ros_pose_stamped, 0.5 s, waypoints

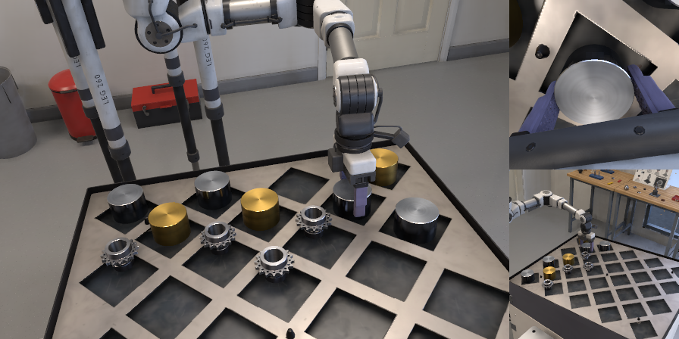R 766 131 30, 11 -5 -99, 90 -41 12, 75. Base. Camera 1230 -342 676, -66 37 -65, 55 83 -8
pose: {position: {x: 0.7662, y: 0.1313, z: 0.0300}, orientation: {x: 0.840, y: 0.539, z: 0.034, w: 0.051}}
gripper: {position: 0.0748}
base: {forward: 0.0000, left: 0.0000, turn_left: 0.000}

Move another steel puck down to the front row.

pose: {position: {x: 0.7603, y: 0.1320, z: 0.0650}, orientation: {x: 0.840, y: 0.539, z: 0.034, w: 0.051}}
gripper: {position: 0.0648}
